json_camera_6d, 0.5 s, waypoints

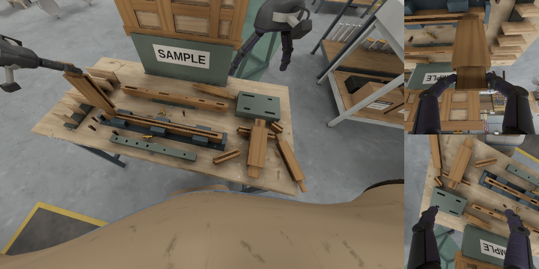R 154 -182 370, 0 48 88, -99 12 -6, 126, tips 0 -74 146, 0 74 147. L -430 -209 431, 15 -18 97, -97 -21 12, 53, tips 0 35 146, 0 -35 146. Base. Camera 571, 0 -48 -88
{"right": {"position": [0.154, -0.182, 0.370], "rotation": [0.135, 0.870, -0.474, -0.991, 0.119, -0.064], "gripper": 0.126, "thumb": [0.000, -0.074, 0.146], "index": [0.000, 0.074, 0.147]}, "left": {"position": [-0.430, -0.209, 0.431], "rotation": [-0.180, 0.961, 0.209, -0.972, -0.207, 0.116], "gripper": 0.053, "thumb": [0.000, 0.035, 0.146], "index": [0.000, -0.035, 0.146]}, "base": [0.000, 0.000, 0.000]}

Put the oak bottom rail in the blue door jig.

{"right": {"position": [0.154, -0.182, 0.370], "rotation": [0.132, 0.871, -0.472, -0.991, 0.114, -0.067], "gripper": 0.126, "thumb": [0.000, -0.074, 0.146], "index": [0.000, 0.074, 0.147]}, "left": {"position": [-0.430, -0.203, 0.442], "rotation": [-0.178, 0.964, 0.199, -0.974, -0.202, 0.106], "gripper": 0.039, "thumb": [0.000, 0.005, 0.136], "index": [0.000, 0.008, 0.129]}, "base": [0.000, 0.000, 0.001]}
